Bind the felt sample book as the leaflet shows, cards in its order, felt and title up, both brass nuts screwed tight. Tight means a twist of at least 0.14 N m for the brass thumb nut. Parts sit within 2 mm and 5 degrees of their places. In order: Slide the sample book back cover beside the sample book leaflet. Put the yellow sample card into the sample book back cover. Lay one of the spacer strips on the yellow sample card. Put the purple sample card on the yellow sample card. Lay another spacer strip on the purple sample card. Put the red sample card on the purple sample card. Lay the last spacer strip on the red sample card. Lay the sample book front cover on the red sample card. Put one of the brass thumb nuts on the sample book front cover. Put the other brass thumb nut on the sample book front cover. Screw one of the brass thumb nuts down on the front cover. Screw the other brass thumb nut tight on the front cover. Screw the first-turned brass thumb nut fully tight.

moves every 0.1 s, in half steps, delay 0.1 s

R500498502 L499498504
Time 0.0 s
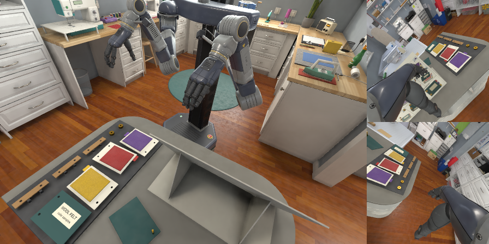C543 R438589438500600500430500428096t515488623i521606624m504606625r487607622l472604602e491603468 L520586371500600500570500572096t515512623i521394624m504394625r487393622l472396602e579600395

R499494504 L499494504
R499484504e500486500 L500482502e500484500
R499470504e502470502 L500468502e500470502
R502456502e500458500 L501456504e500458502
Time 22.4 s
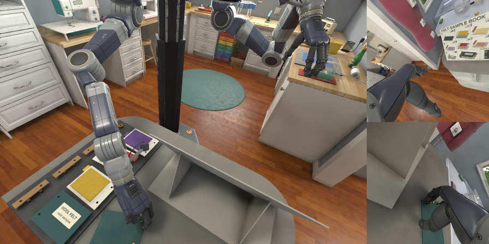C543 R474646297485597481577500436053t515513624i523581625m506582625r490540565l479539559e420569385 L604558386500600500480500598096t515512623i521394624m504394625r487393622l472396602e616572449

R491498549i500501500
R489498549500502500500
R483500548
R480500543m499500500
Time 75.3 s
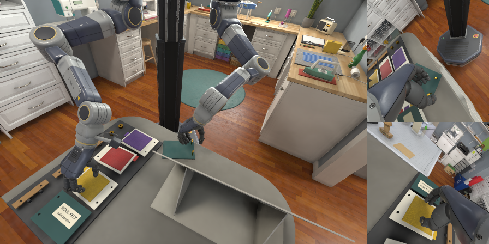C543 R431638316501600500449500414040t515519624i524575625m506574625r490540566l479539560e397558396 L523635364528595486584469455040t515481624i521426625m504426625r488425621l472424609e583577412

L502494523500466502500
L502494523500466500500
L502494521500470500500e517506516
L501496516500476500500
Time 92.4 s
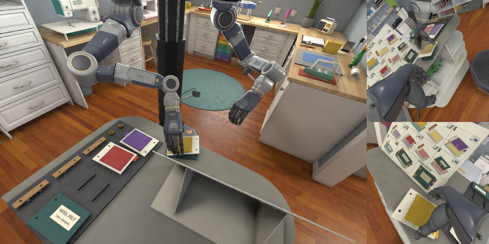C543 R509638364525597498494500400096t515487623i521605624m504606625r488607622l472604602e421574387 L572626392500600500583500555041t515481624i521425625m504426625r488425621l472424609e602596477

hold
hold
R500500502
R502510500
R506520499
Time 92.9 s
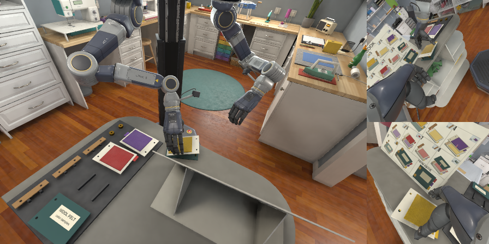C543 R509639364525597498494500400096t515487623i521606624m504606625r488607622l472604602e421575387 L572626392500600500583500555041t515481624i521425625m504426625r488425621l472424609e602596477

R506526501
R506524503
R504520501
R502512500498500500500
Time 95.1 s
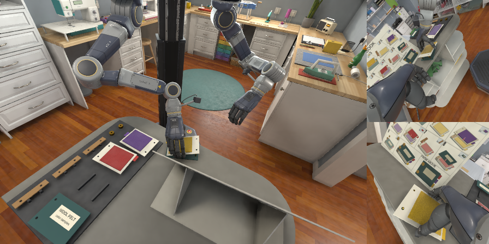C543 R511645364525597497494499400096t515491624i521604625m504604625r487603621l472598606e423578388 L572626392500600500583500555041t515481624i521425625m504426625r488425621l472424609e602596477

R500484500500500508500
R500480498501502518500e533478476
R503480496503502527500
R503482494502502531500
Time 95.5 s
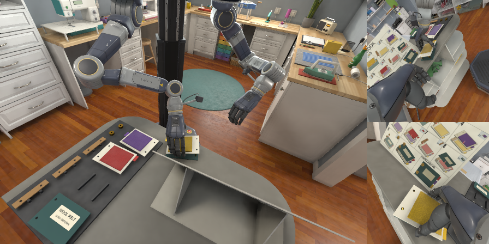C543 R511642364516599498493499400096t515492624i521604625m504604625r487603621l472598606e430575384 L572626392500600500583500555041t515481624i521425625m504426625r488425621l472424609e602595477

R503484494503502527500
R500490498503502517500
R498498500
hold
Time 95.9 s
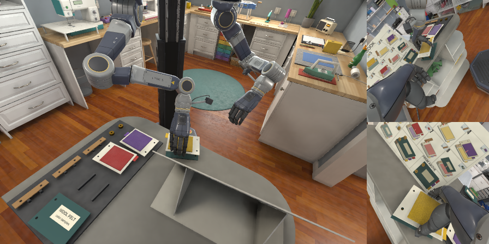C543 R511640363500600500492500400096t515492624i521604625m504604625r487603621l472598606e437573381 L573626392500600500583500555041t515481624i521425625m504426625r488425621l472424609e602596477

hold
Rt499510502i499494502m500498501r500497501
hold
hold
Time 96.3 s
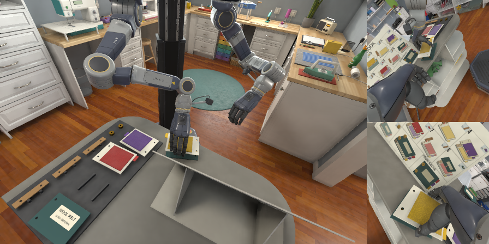C543 R511640363500600500491500400096t515492624i521604625m504604625r487603621l472598606e437573381 L572626392500600500583500555041t515481624i521425625m504426625r488425621l472424609e602596477

hold
R499498504
R499498504498498500500
R500500502
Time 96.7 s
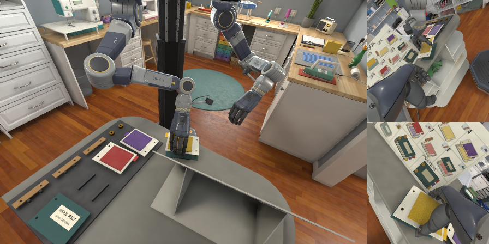C543 R511640363500600500492500400096t515491624i521603625m504603626r487603621l472598606e437573381 L572626392500600500583500555041t515481624i521425625m504426625r488425621l472424609e602596477

R498504500
R498508502
R498508502i500495501r500498500
hold
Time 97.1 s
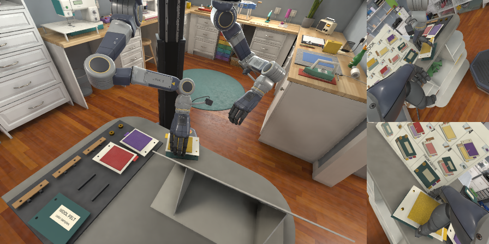C543 R511642363500600500492500400096t515491624i521603625m504603626r487603621l472598606e437573382 L572626392500600500583500555041t515481624i521425625m504426625r488425621l472424609e602596477

hold
hold
R500506502i500498501r500498501
R502516502e506502499
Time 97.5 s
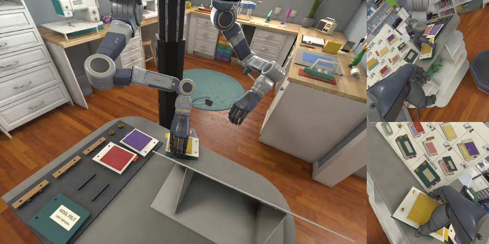C543 R511642363500600499492499400096t515491624i521602625m504603626r487603621l472598606e437574382 L572626392500600500583500555041t515481624i521425625m504426625r488425621l472424609e602596477

R500524502
R500526502
R498520502
R498512502
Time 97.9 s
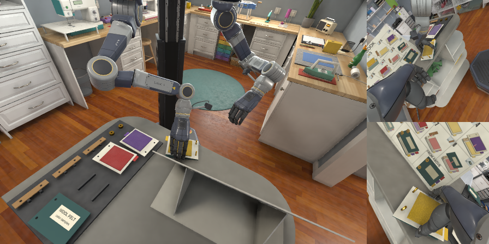C543 R511648363500600500492500400096t515491624i521603625m504603626r487603622l472598606e438576382 L572626392500600500583500555041t515481624i521425625m504426625r488425621l472424609e603596477

R498506502
hold
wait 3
Rt500508502m500499500r500499500
Rt500503501i500499500
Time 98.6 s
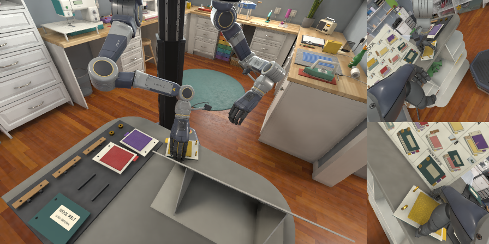C543 R511648363500600499492499400096t515491624i521603625m504603626r487603622l472598606e438576383 L572626392500600500583500555041t515481624i521425625m504426625r488425621l472424609e603596477

Rt500499500i500501500m500501500r500501500l500501500
Rt500498499i500502499r500502500l500502499
Rt500498499r500504500l500502499
hold
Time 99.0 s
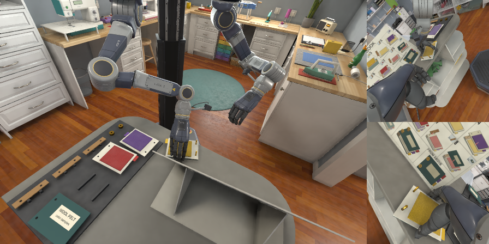C543 R511648363500600499492499400096t515489623i521602625m504604626r487604622l472598605e438576383 L572626392500600500583500555041t515481624i521425625m504426625r488425621l472424609e603596477

Rt500499500
R500498502i500504499
Ri500505498m500501500
hold
Rt500499500i500503499l500503498
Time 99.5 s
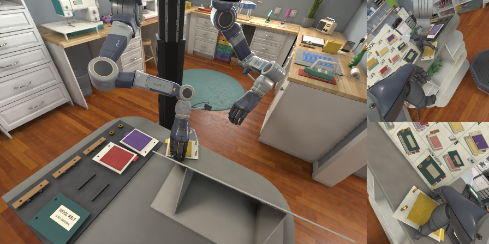C543 R511648363500600499492499400096t515488623i520603625m504605626r487607622l472600605e438576383 L572626392500600500583500555041t515481624i521425625m504426625r488425621l472424609e603596477

R498498500m500501500l500504498
R498494500l500504498
R498482500t500501500m500501499l499504498
R498466502
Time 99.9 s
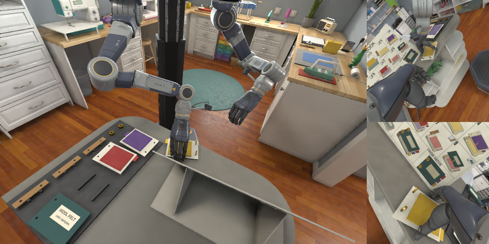C543 R511647363500600499492499400096t515487623i521606624m504606626r487607622l472603603e438575382 L572626392500600500583500555041t515481624i521425625m504426625r488425621l472424609e603596477

R496446501e492472488
R489434504e486466487
R457448502502506500500e460476497
R423472500502512500500e433486510
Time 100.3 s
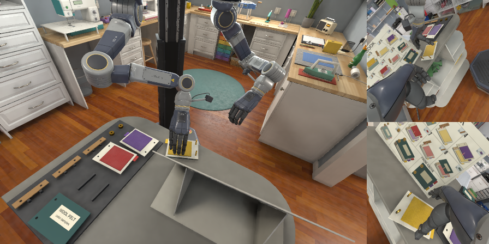C543 R510636363500600499492499400096t515488623i521606624m504606625r487607622l472604602e436571381 L573626392500600500583500555041t515481624i521425625m504426625r488425621l472424609e602595477

R402490500500514500500e417490521
R396496499500514500500e413488528
R394502498500516500500e412486536
R393502496500516500500e413484543
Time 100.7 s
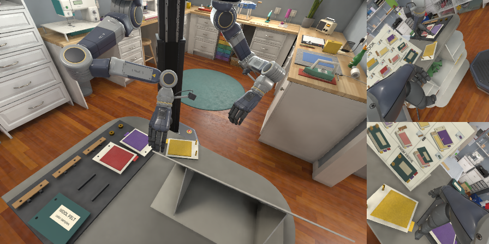C543 R489634362500600500481500402096t515488623i521606624m504606625r487607622l472604602e419568385 L572626392500600500583500555041t515481624i521425625m504426625r488425621l472424609e603596477

R393502498500516500500e415480549
R393502498500516500500e421476554
R394502498500514500500e426472557
R394504498500514500500e432472560
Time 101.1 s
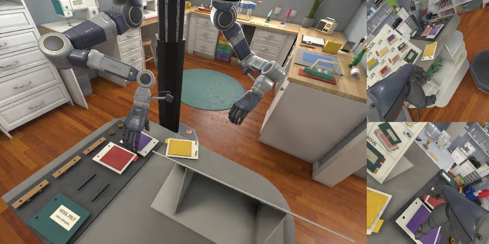C543 R463635361501600500468500405096t515488623i521606624m504606625r487607622l472604602e396562399 L572626392500600500583500555041t515481624i521425625m504426625r488425621l472424609e602596477

R394500500500516502500e437470565
R392498500500516502500e442466568
R392500500500516500500e448464570
R394502498500516500500e457466567
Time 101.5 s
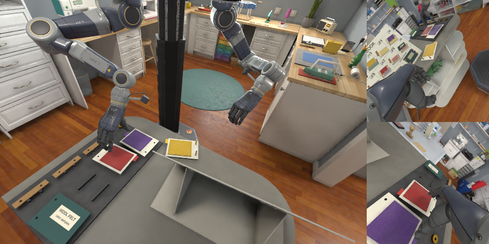C543 R439635361500600500457500409096t515488623i521606624m504606625r487607622l472604602e383555414 L572626392500600500583500555041t515481624i521425625m504426625r488425621l472424609e602596477

R399500497500514500500e466468563
R407502499500514500500e473472556
R435512500500510500500
R465524502
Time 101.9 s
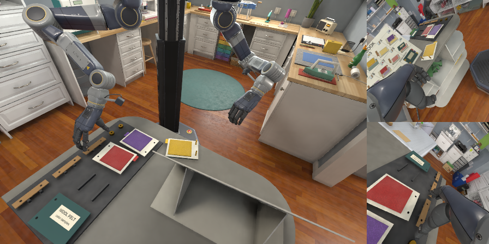C543 R421636360501600500449500414096t515488623i521606624m504606625r487607622l472604602e377550424 L572626392500600500583500555041t515481624i521425625m504426625r488425621l472424609e603596477

R487522502500502502500
R498512500i501500500
R502504500
hold
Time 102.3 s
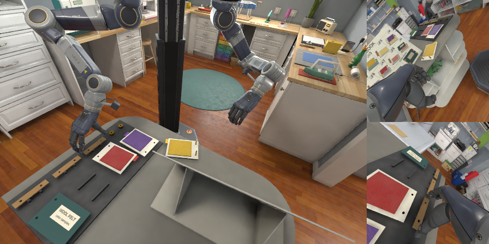C543 R418640360500600500448500414096t515488623i521606624m504606625r487607622l472604602e377552426 L572626392500600500583500555041t515481624i521425625m504426625r488425621l472424609e603596477

R502500502
hold
hold
hold
R500508500
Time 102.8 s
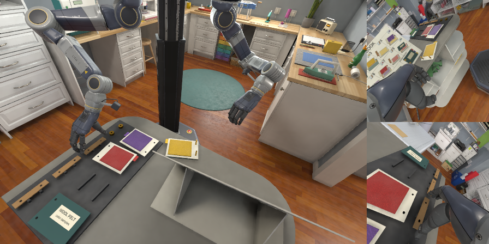C543 R419640360500600500448500414096t515488623i521605625m504606625r487607622l472604602e377552426 L572626392500600500583500555041t515481624i521425625m504426625r488425621l472424609e603596477

R498520500
R498522500
R498518502
R500514502
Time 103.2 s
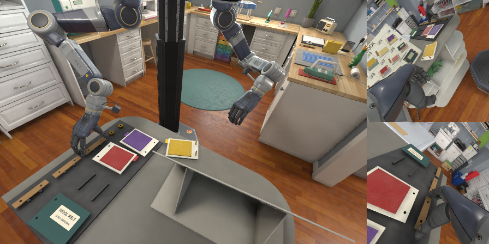C543 R418644360500600500448500414096t515488623i521605625m504606625r487607622l472604602e378556426 L572626392500600500583500555041t515481624i521425625m504426625r488425621l472424609e603596477

R500510502
R502504502
hold
Rt501500500
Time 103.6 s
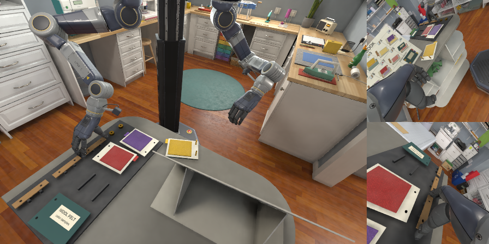C543 R418646360500600500448500414096t515488623i521605625m504606625r487607622l472604602e378557426 L572626392500600500583500555041t515481624i521425625m504426625r488425621l472424609e602596477

hold
Rt500508502i500496501m500495500r500496500l500497502
Ri500495501m500494500r500495500
Rt500503501i499500500m500494500r500495500l501496502
Rt500504502i500501500m500499500r500495500l501496502
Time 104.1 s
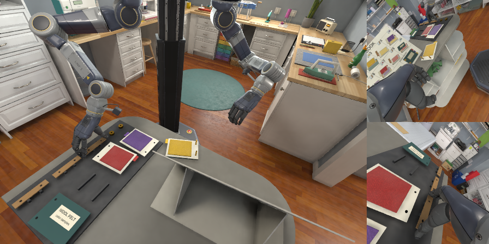C543 R418646360500600500448500414096t515489623i521603625m504602625r487603622l472602604e378557426 L572626392500600500583500555041t515481624i521425625m504426625r488425621l472424609e603596477

Rt501509503i500499500r500496500
Rt500511503i500496501m500499500
Rm500497501
Rt499508502i500494502m500495501r500499500
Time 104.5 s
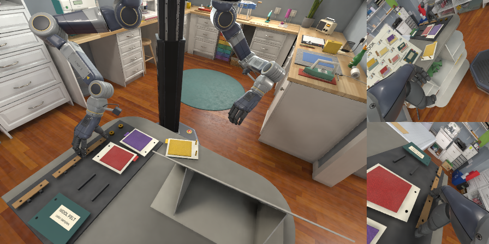C543 R419646360500600500448500414096t515491624i521604625m504603625r487598622l473598606e378557426 L572626392500600500583500555041t515481624i521425625m504426625r488425621l472424609e603596477

hold
hold
hold
hold
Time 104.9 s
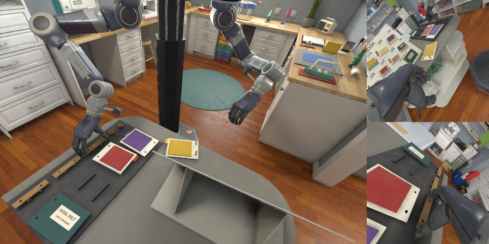C543 R418646360500600500448500414096t514490624i521603625m504602625r487597622l473598606e378557426 L572626392500600500583500555041t515481624i521425625m504426625r488425621l472424609e603596477

R502496500
R502490502e499488494
R500482502
R500476502
R500474502
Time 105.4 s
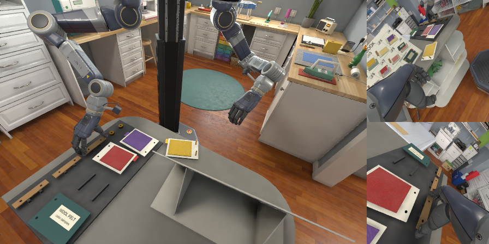C543 R419643360500600500448500414096t514490624i521603625m504602625r487597622l473598606e378554426 L572626392500600500583500555041t515481624i521425625m504426625r488425621l472424609e603596477

R500478502
R498486502
hold
hold
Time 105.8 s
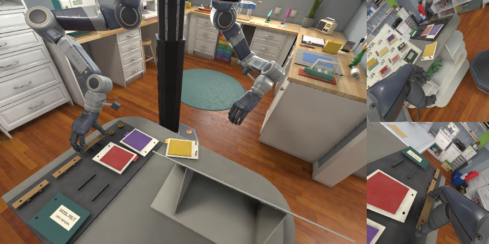C543 R418640360500600500448500414096t514490624i521603625m504602625r487597622l473598606e377552426 L572626392500600500583500555041t515481624i521425625m504426625r488425621l472424609e603596477

Rt501509502
R504498501
R516496501500498500500
R535494500500496500500
R559492501500492500500e515510462
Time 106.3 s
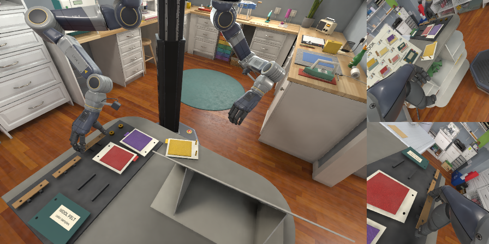C543 R421639360500600500449500414096t515490624i521603625m504602625r487597622l473598606e378553424 L572626392500600500583500555041t515481624i521425625m504426625r488425621l472424609e603596477

R581490503500490500500e524516448
R595488506500488500500e532524441
R600490507500488500500e538530438
R604492507500488500500e549532432
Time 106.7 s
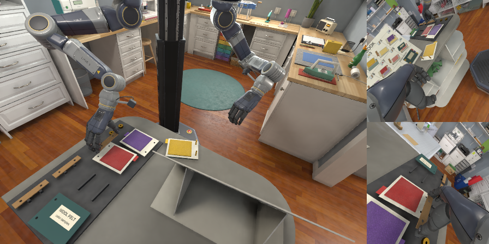C543 R439637360500600500456500410096t515490624i521603625m504602625r487597622l473598606e384558412 L572626392500600500583500555041t515481624i521425625m504426625r488425621l472424609e603596477

R605492504500488500500e558532430
R605492504500486500500e564532433 L500500502
R603492503500486500500e569530438
R601492505500488500500e574526441
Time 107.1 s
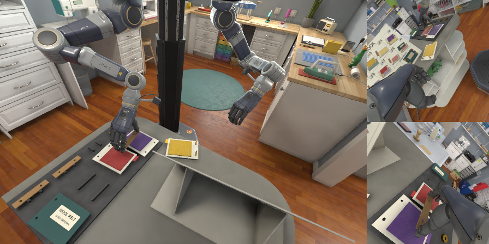C543 R462635361500600500465500406096t515491624i521603625m504602625r487597622l473598606e398565397 L572626392500600500583500555041t515481624i521425625m504426625r488425621l472424609e602595477

R601494505500488498500e577524445
R603494505500486498500e583522450
R603494505498486500500e588518456
R603496503498486500500e593514463
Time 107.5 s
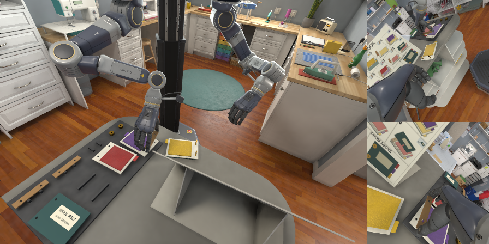C543 R481634362500600500473500404096t515491624i521603625m504602625r487597622l473598606e411568389 L572626392500600500583500555041t515481624i521425625m504426625r488425621l472424609e603596477

R604498499500488498500e593512469
R604500501500488498500e594510475
R603500503500486500500e593506481
R601498503498486500500e592502487
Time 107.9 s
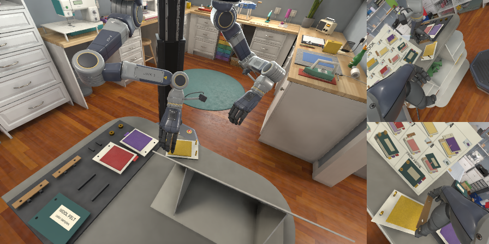C543 R504634362500600500482500402096t515491624i521603625m504602625r487597622l473598606e432571381 L572626392500600500583500555041t515481624i521425625m504426625r488425621l472424609e603596477

R595502504498488498500e585500494
R568512505498492498500t499508502
R538520503
R512518500500498498500
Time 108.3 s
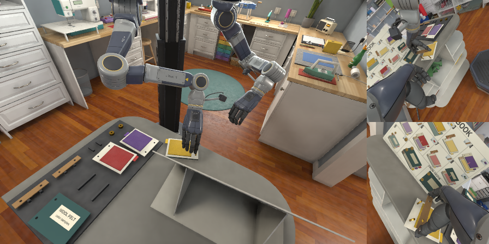C543 R525636363500600500491500400096t515490624i521602625m504602625r487597622l473598606e451572380 L573626392500600500583500555041t515481624i521425625m504426625r488425621l472424609e602595477

R500512500
R498506502
hold
hold
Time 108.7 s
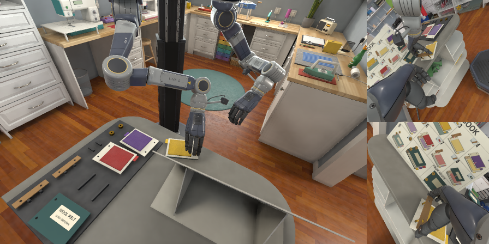C543 R526639362500600500492500400096t514490624i521602625m504602625r487597622l473598606e451573381 L572626392500600500583500555041t515481624i521425625m504426625r488425621l472424609e602595477

hold
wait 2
R496500501
Rt501508502
R496498501
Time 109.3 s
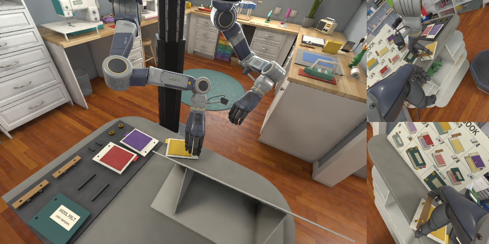C543 R526639362500600500492500400096t514490624i521602625m504602625r487597622l473598606e451573381 L572626392500600500583500555041t515481624i521425625m504426625r488425621l472424609e602595477

hold
hold
R500504498
R503508494
R503510496
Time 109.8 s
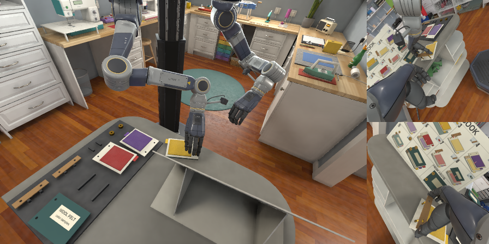C543 R526639362500600500491500400096t515490624i521602625m504602625r487597622l473598606e451574381 L572626392500600500583500555041t515481624i521425625m504426625r488425621l472424609e602595477

R500508500
R498508502
R498506502
R498504502
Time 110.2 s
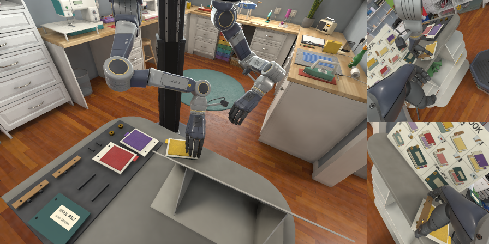C543 R526641362500600500492500400096t515490624i521602625m504602625r487597622l473598606e451574381 L572626392500600500583500555041t515481624i521425625m504426625r488425621l472424609e602595477

R498502502
hold
hold
R498508502
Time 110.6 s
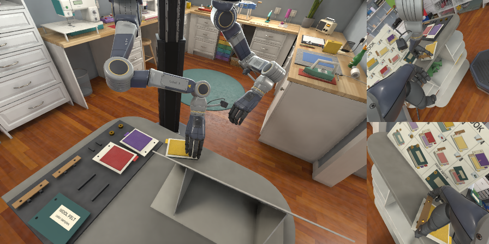C543 R526642362500600500492500400096t515490624i521602625m504602625r487597622l473598606e451575381 L572626392500600500583500555041t515481624i521425625m504426625r488425621l472424609e602595477

R499516504
R499522504
R498524502e506504501
R498520502
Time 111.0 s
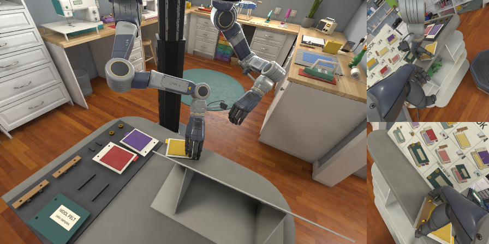C543 R526646362500600500492500400096t515490624i521602625m504602625r487597622l473598606e452576382 L572626392500600500583500555041t515481624i521425625m504426625r488425621l472424609e602596477

R498510502
R500504502
hold
hold
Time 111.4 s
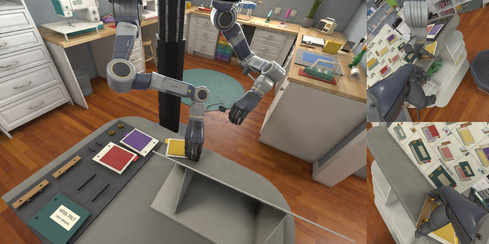C543 R526648362500600500491500400096t515490624i521602625m504602625r487597622l473598606e453577382 L572626392500600500583500555041t515481624i521425625m504426625r488425621l472424609e602596477

R498500502t500506501i500496501m501497500
Rt500502500i500499500m500499500
Rt500499500i500501500m500501500r500501500l500501500
Rt500499500i500502499m500503500r500503500l500502499
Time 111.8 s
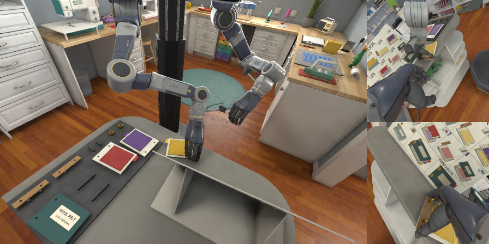C543 R526648362500600500492500400096t515489623i521602625m504602625r487597622l473598606e452577382 L572626392500600500583500555041t515481624i521425625m504426625r488425621l472424609e602596477

Rt500498500m500504500r500504500l500503499
hold
hold
R498498502i500503499
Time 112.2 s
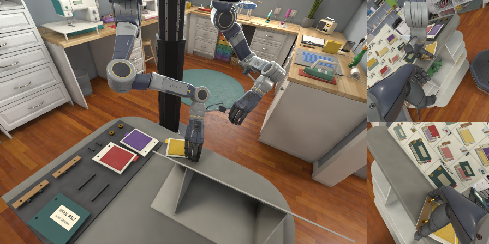C543 R526648362500600500492500400096t515486622i521601626m504606625r487601622l472601604e452577382 L572626392500600500583500555041t515481624i521425625m504426625r488425621l472424609e602596477

R498494502i500504499
R500480500i500505498
R498464500i500503499m500501500r500502500l500501499
R494444501r500506500l500503498
